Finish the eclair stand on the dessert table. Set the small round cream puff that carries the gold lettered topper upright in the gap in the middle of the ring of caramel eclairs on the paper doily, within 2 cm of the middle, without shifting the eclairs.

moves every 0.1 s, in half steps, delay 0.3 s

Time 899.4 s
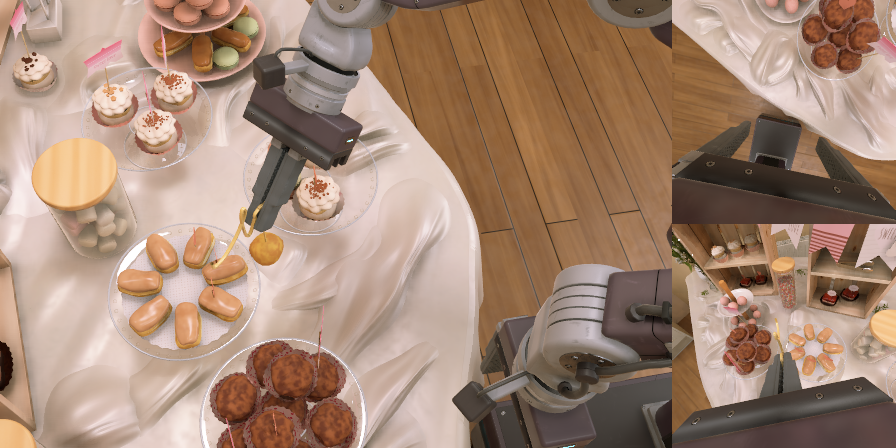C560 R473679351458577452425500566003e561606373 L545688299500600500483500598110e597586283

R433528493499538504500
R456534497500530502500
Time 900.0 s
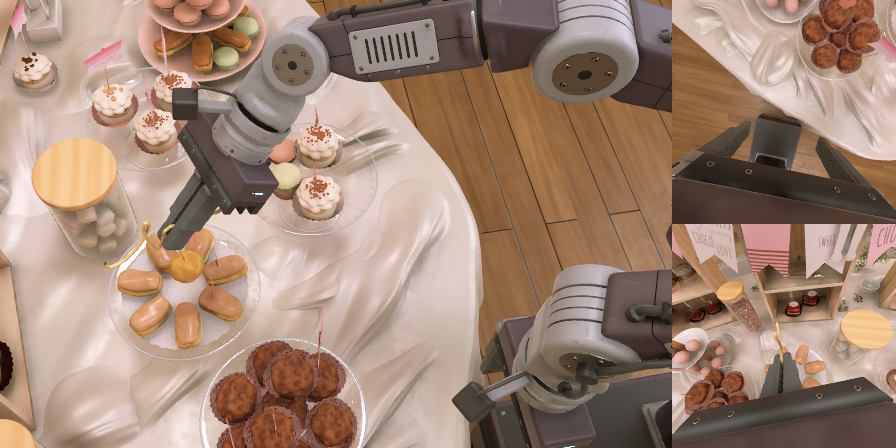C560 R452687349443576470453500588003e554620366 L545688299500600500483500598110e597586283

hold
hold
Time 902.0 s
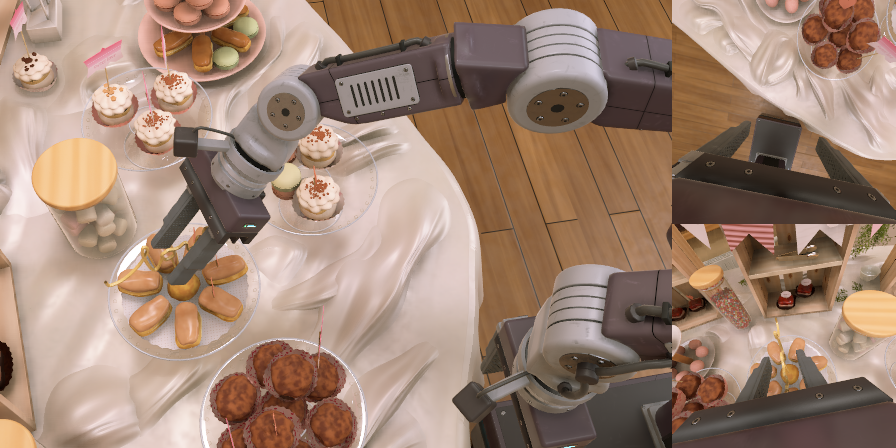C560 R450700350443576470454500589060e551631367 L545688299500600500483500598110e597586283

R509484502
R520460506
R533434514
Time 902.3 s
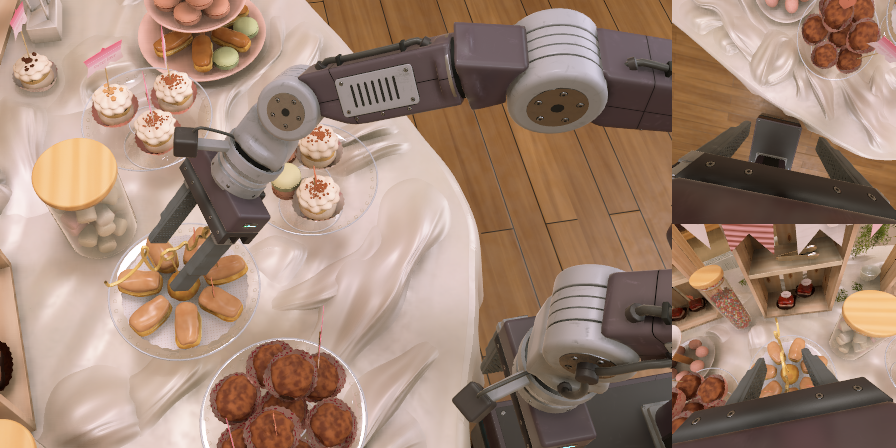C560 R450700350443576470454500589060e551631367 L545688299500600500483500598110e597586283

R542412518
R549402521
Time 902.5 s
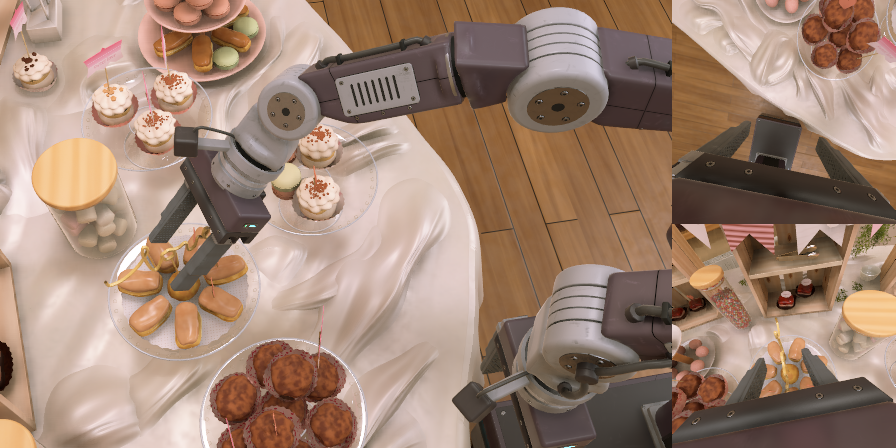C560 R451698350443576470454500589060e552626367 L545688299500600500483500598110e597586283

R549402521
R543414520
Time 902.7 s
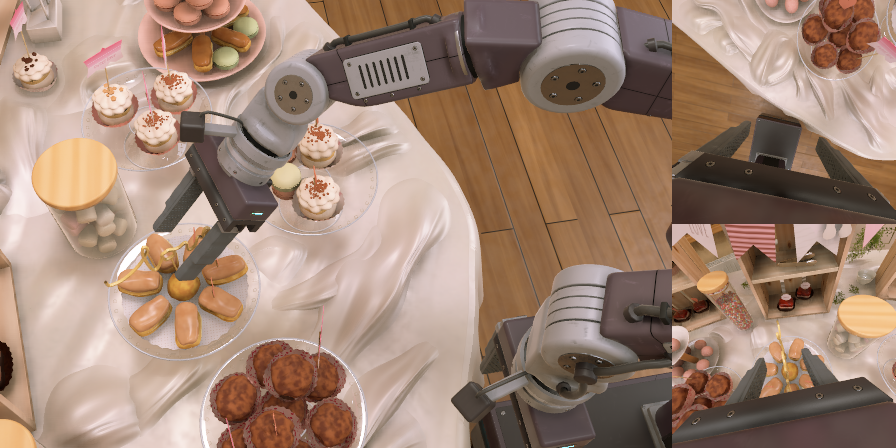C560 R456688353442576470454500589060e556616368 L545688299500600500483500598110e597586283

R531434514
R520458508
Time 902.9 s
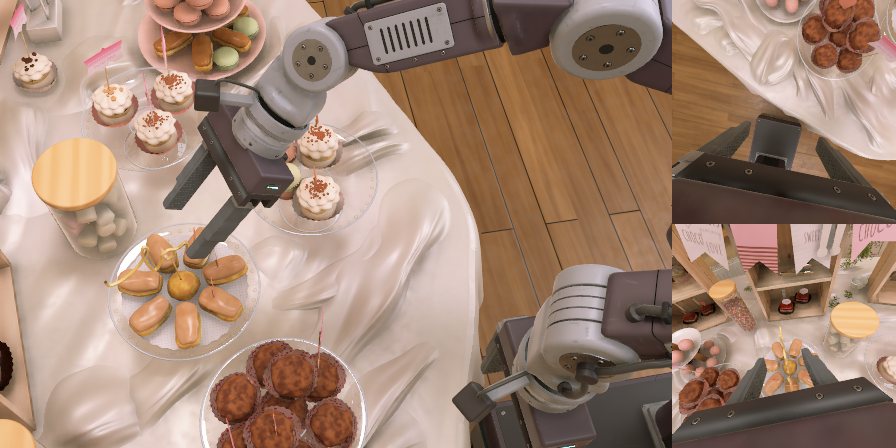C560 R461678355442576470454500589060e561606369 L545688299500600500483500598110e597586283

R511482502
hold
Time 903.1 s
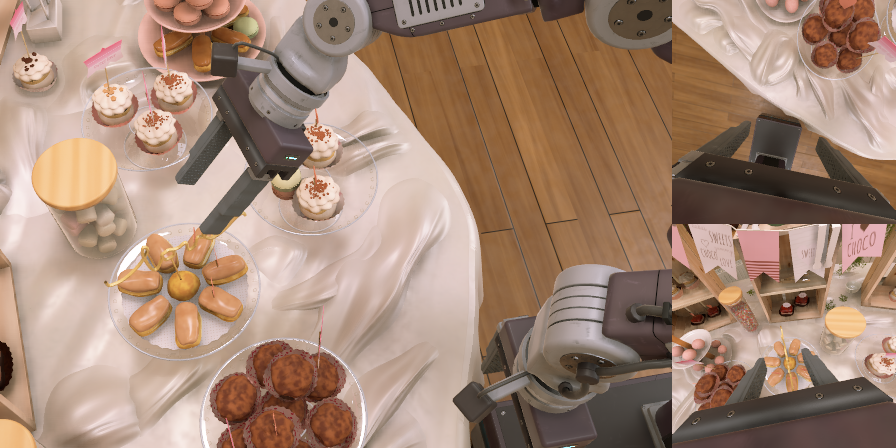C560 R463672357442576470454499589060e564601370 L545688299500600500483500598110e597586283

hold
hold
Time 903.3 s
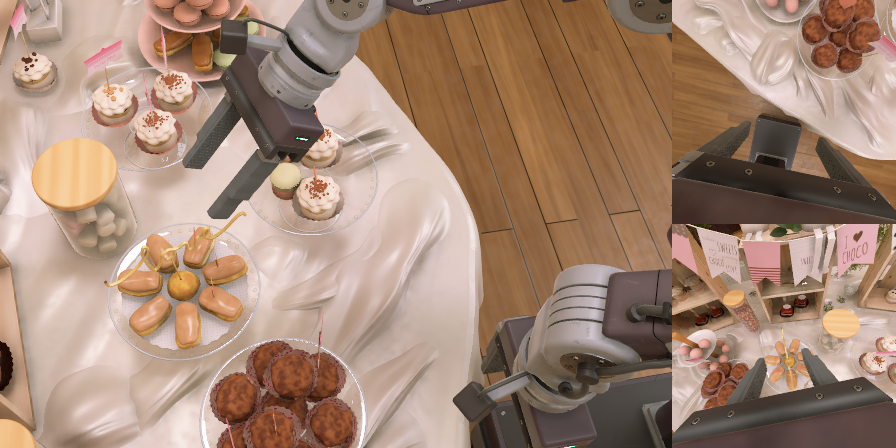C560 R465669358442576470454500589060e565599370 L545688299500600500483500598110e597586283

hold
hold
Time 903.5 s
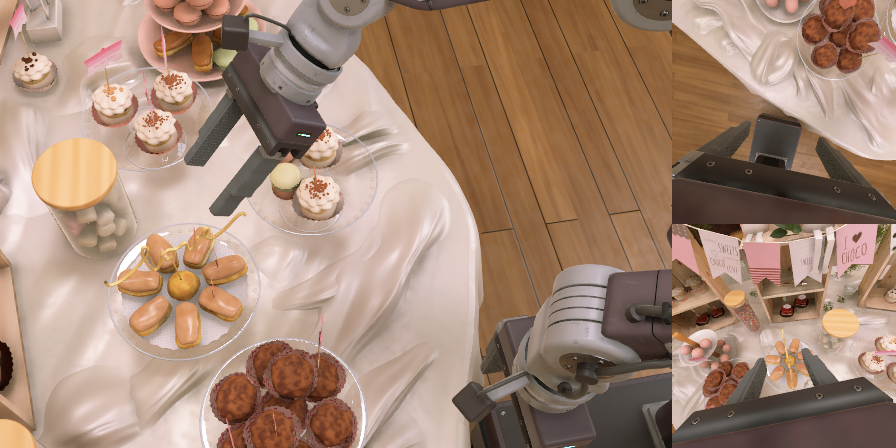C560 R465669357443576470454500589060e565599370 L545688299500600500483500598110e597586283

hold
hold
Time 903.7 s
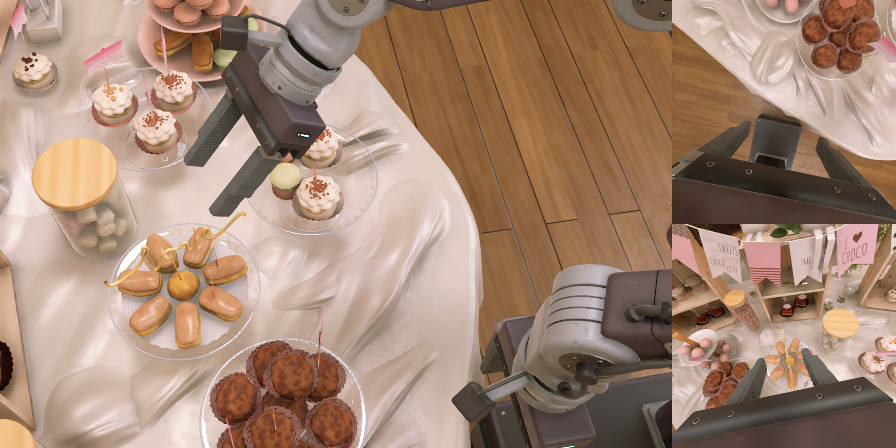C560 R465669357443576470454500589060e565599370 L545688299500600500483500598110e597586283

hold
hold
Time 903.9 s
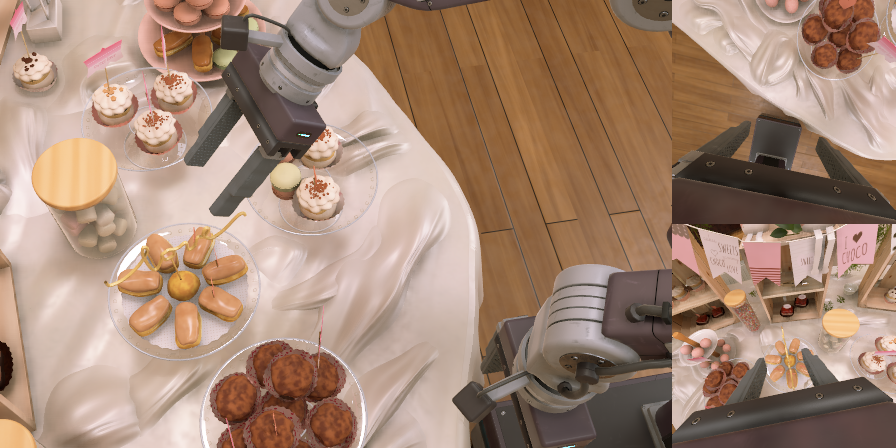C560 R465669357443576470454500589060e565599370 L545688299500600500483500598110e597586283

hold
hold
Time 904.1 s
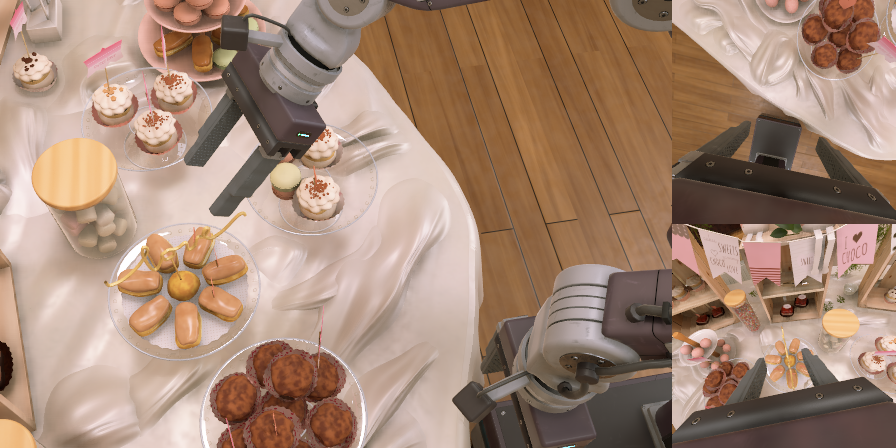C560 R465669357443576470454500589060e565599370 L545688299500600500483500598110e597586283

hold
hold
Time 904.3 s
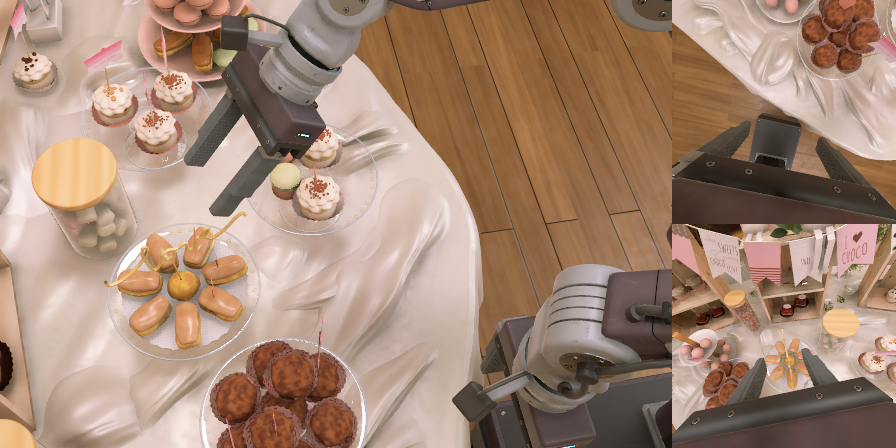C560 R465669357443576470454500589060e565599370 L545688299500600500483500598110e597586283

done
